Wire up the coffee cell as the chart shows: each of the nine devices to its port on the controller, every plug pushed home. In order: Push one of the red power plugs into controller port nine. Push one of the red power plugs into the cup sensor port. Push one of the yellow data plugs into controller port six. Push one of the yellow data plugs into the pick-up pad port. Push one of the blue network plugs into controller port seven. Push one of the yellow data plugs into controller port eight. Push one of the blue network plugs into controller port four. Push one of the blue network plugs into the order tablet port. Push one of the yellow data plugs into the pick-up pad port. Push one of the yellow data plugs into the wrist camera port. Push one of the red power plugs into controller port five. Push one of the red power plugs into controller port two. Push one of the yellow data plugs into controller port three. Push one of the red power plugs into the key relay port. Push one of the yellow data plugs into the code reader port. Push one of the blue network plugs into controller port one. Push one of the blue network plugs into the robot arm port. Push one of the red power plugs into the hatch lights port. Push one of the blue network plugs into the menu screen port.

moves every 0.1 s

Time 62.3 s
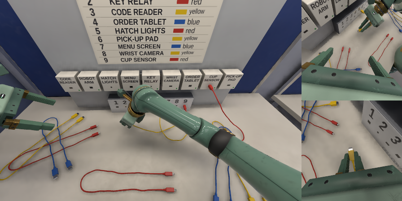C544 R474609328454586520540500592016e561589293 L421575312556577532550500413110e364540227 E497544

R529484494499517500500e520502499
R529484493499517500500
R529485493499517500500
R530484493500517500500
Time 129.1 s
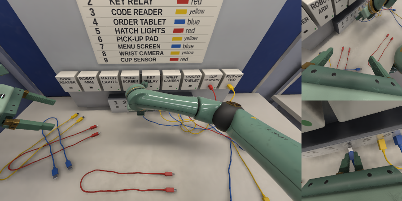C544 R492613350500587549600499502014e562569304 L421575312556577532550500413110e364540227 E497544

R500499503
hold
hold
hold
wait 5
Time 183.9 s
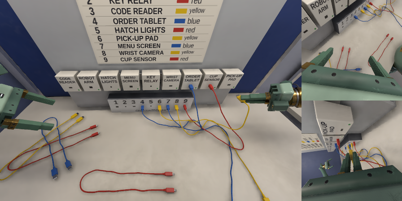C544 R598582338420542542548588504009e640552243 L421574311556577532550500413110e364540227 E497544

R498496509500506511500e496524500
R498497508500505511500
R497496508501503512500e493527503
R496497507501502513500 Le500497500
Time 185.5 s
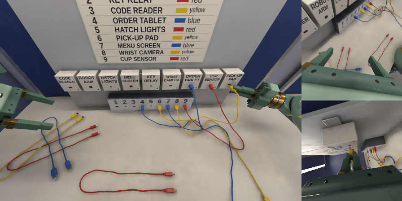C544 R595579351412500548501600502009e623584255 L421574311556577532550500413110e364540227 E497544

hold
hold
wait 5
R500499501499500501500
R500499502498501501500e497503502
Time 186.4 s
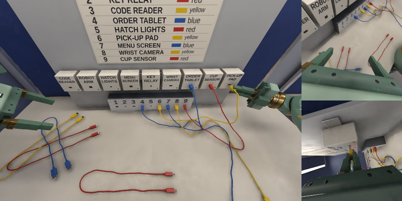C544 R595578352412500548500600501009e623584256 L421574311556577532550500413110e364540227 E497544

R500500503
R500500503e494505504
R500500503
R500500503e495504505
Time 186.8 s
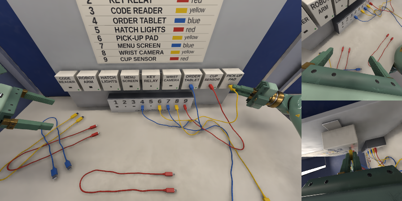C544 R595579353413500549500600500009e621586257 L421574311556577532550500413110e364540227 E497544

hold
hold
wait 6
R499499502
R499499504e494503505
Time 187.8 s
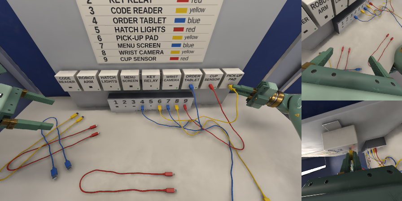C544 R595578353413500549500600500009e621586258 L421574311556577532550500413110e364540227 E497544

R499499505
R500500505e493504507
R500500506
R500499507e493504508
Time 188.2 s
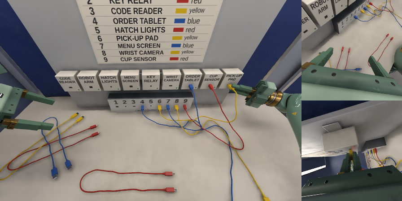C544 R595579355412500548500600500009e618588261 L421574311556577532550501413110e364540227 E497544

R499499506
R499499505e494504505
hold
hold
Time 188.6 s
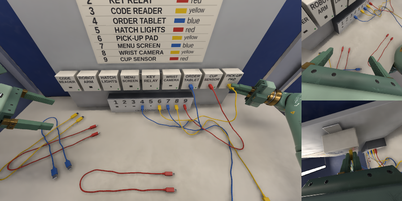C544 R595579355412500548500600500009e616589263 L421574311556577532550501413110e364540227 E497544

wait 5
R500499503
R500499501
R499499500
R499500499
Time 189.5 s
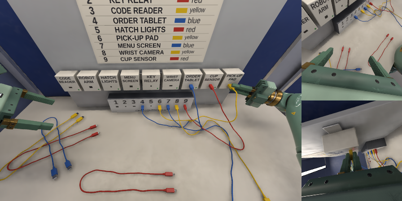C544 R595579355413500549500600500009e616589261 L421574311556577532550500413110e364540227 E497544

hold
hold
R499500499500500500515
hold
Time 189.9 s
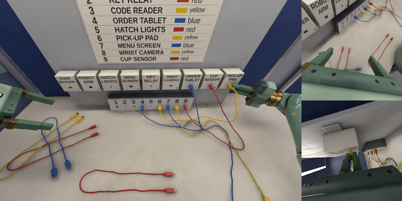C544 R595579355413500549500600500013e616590261 L421574311556577532550500413110e364540227 E497544

hold
hold
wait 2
R503499498
R507499496500500500504
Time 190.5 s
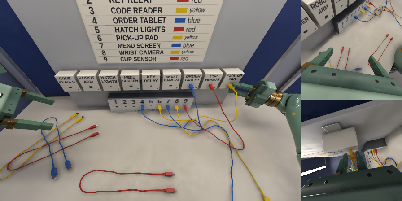C544 R595579354413500549500600500024e617590261 L421574311556577532550500413110e364540227 E497544

R513499493e501500499
R517500490
R516500488500499498500e504498496
R515499487500499495500
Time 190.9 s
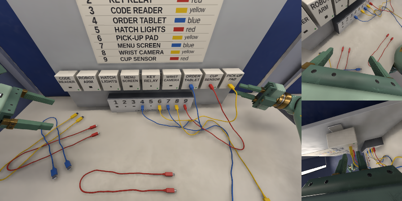C544 R601579351413501549501600500028e618589259 L421574311556577532550500413110e364540227 E497544

R511499486500498491500
R507500484500498487500
R505499484500498484503
R505499484500499483500
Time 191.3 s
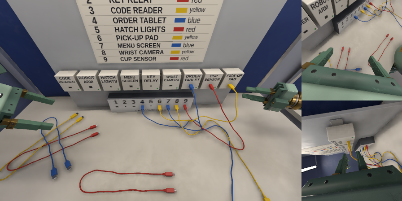C544 R605578344413516547519598500031e623585254 L421574311556577532550500413110e364540227 E497544

R505500483500499483497
R505500483501499483500
R505499484501499483500
R505499484501500483500e507493486
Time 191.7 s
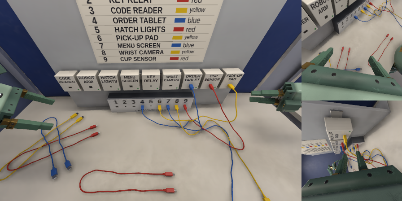C544 R607578337420537547543590501028e628581247 L421574311556577532550500413110e364540227 E497544

R504499484501499484500
R503501485501496485500
R502503486500493486500
R501504487500491487504
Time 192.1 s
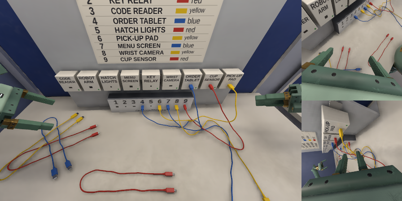C544 R609579331428554544562578505028e631578243 L421574311556577532550500413110e364540227 E497544

R500504487500489488500
R500504487501489489497
R500504488501489489500
R500504488502489488500
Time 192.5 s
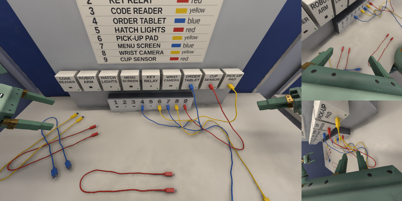C544 R609581326432566533573566517028e633573242 L421574311556577532550500413110e364540227 E497544

R500504488503489488500
R500504488504489489500
R500504489504489489500e500501498
R500504489504490489504
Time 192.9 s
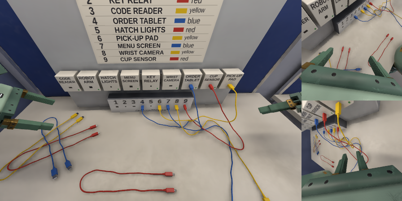C544 R608583321440575527579552532028e634572241 L421574311556577532550500413110e364540227 E497544

R500504489505490490500
R500504489506490490497
R500503489506490491500
R500503489506490491500
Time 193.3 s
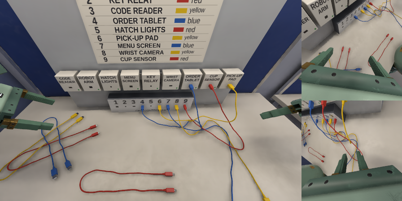C544 R608585316448581525580536548029e634574238 L421574311556577532550500413110e364540227 E497544

R500503490506489492500
R499504489506488494500
R498505488504486496500
R498505488503484497504
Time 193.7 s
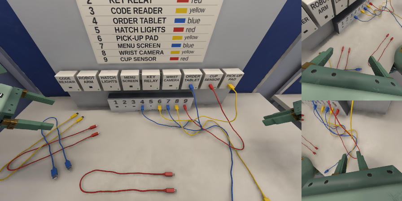C544 R608587312451584523573524564029e632576236 L421574311556577532550500413110e364540227 E497544

R498504488502483497500e500501500
R498504488502484498497
R499503493501490499500
hold
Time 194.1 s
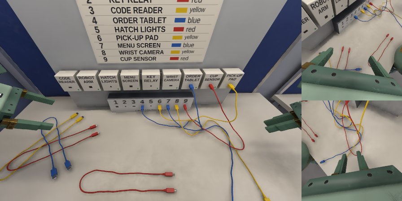C544 R608588307450585516558520579030e632577235 L421574311556577532550500413110e364540227 E497544

hold
hold
hold
R499502494501493499500e502496497
R498505489502486498500e504492494
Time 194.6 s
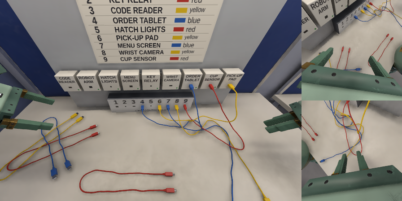C544 R607589307450585514555519581030e633576235 L421574311556577532550500413110e364540227 E497544

R498506487503483498500e505490493
R498505487503483499500
R498505487502482499500e505490494
R498505488503482499500e505488494
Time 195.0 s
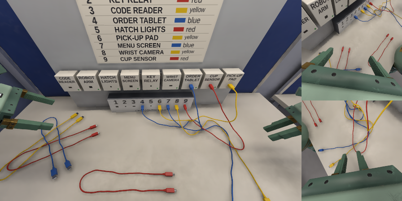C544 R606591301449586504532515593030e635572232 L421574311556577532550500413110e364540227 E497544

R498505488503483499500
R498505487503483499500e504491495
R498505487503483500500e505489495
R498505488503482500500
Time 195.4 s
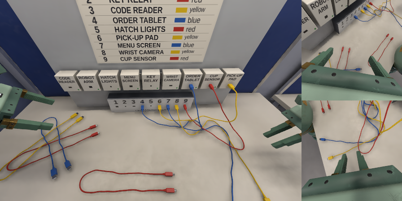C544 R606594296450586495508510599030e636568230 L421573311556577532550500413110e364540227 E497544

R499504488503482500500e503491496
R499505487503483500500e503489495
R499505487503483501500
R499505487503483501500e502493497
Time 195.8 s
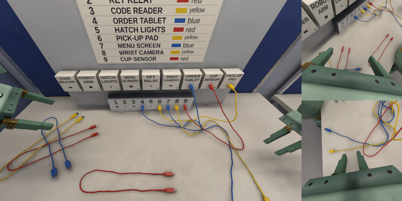C544 R605596291452587486482505598030e637565228 L421574311556577532550501413110e364540227 E497544

R499505488503483501500
R499504488502483501500e502494498
R498505487502482501500e502492499
R498506487502482501500e503490499
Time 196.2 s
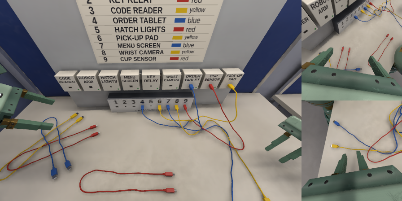C544 R605598285455587478457501590030e638562227 L421574311556577532550500413110e364540227 E497544

R497506487501481501500
R496507487500481500500
R496507487500481500500e503489504
R496507486500480500500
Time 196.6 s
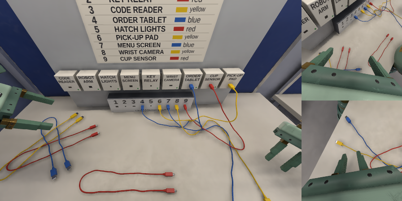C544 R603601280463587467433500574030e639558228 L421573311556577532550500413110e364540227 E497544

R496507486500480500500
R497507487500481500500
R497507487500481500500
R497507487500481500500e501492505
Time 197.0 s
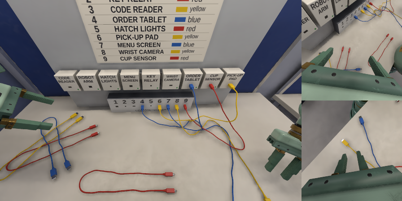C544 R602604274474587457414500552030e640556229 L421573311556577532550500413110e364540227 E497544

R497507488500481500500
R497508488500481500500
R497508488500481500500
R497507488500481500500
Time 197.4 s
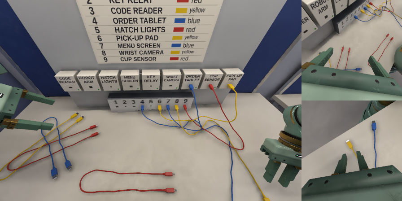C544 R600608269488587451403500525030e640555232 L421574311556577532550500413110e364540227 E497544

R496506489500481501500
R496506490500482501500
R498505492500487500500e501494505
R499503495500492500500
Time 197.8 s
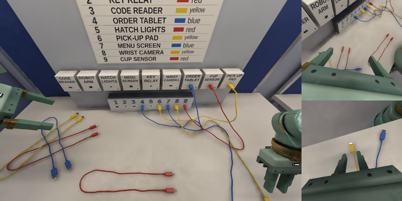C544 R599611265500586450400500500030e640553234 L421574311556577532550500413110e364540227 E497544

hold
hold
R500500499
hold
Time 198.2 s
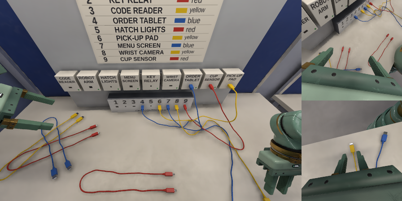C544 R599611264501586450400499497030e640552235 L421574311556577532550500413110e364540227 E497544

hold
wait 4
R500501499
R500504498
R500508496
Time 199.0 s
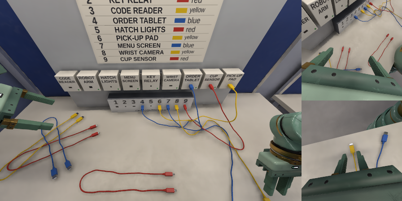C544 R599613264501586450400499497030e640553234 L421574311556577532550500413110e364540227 E497544

R500511494
R499513492501499500500
R499514491
R500514492
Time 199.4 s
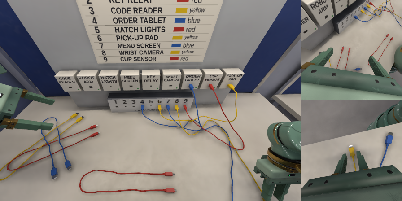C544 R599618261501587450400499496030e640557231 L421574311556577532550500413110e364540227 E497544

R499513493
R499510494
R500507496
R501504497
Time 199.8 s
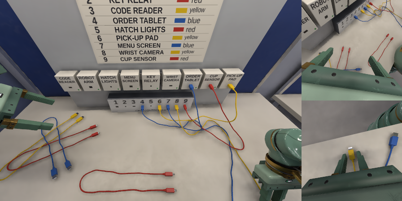C544 R598623258501587450400499496030e639561228 L421574311556577532550500413110e364540227 E497544

R500503498
R500501499
hold
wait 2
R500500500500500500470
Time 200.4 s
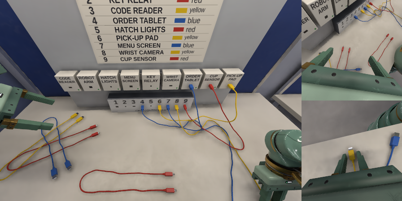C544 R598623258501587450400499496030e638561227 L421574311556577532550500413110e364540227 E497544

hold
hold
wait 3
R500497500500503500500
R499493502500507500500
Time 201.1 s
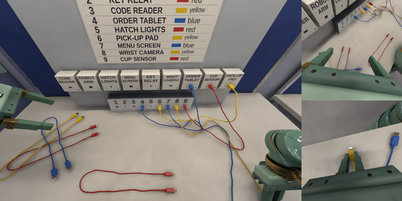C544 R598623258501587450400499498016e638561227 L421574311556577532550500413110e364540227 E497544

R498488504500511500500
R498484505500515500500
R495483508500517500500
R491484511500518500500
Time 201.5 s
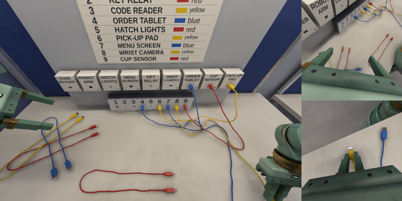C544 R597617261490587452402499519016e639559226 L421574311556577532550500413110e364540227 E497544

R486485515500519500500
R482487517500519500500
R481487519500519500500
R481488519500519500500
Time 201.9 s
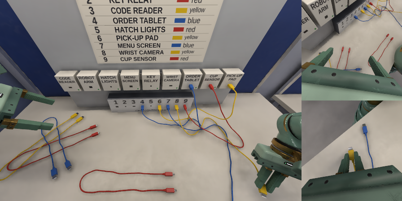C544 R590611268478587456411500545016e640554231 L421574311556577532550500413110e364540227 E497544

R482488519501519500500
R482488519501519500500
R481487519501520501500
R481487520501520501500
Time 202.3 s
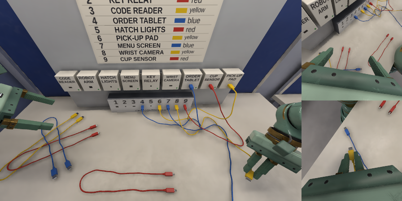C544 R582606276467587464427500568016e641550236 L421574311556577532550500413110e364540227 E497544

R482488520501519500500
R483489519500519500500
R482489519500519500500
R482489518500519500500
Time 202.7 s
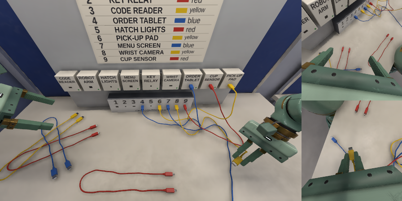C544 R575601284459588475449500586016e641544241 L421574311556577532550500413110e364540227 E497544

R482489516501519501500
R481490515501519501500
R481491515501519500500
R482491515500519500500
